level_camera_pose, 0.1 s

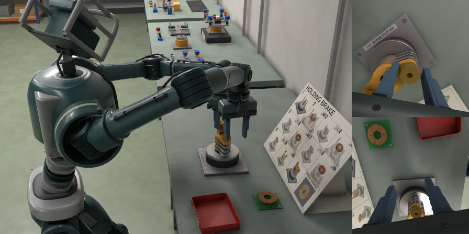R 182 675 1183, 0 100 1, -97 0 -24, 47. L 156 743 1390, 1 100 1, 67 -1 75, 37. Base. Camera 883, -1 46 89, 100 1 0
R545669546500600501403500476047 L539686598501600501567499575037 B500500500

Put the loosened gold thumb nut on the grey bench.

L539686598501600500594499535037
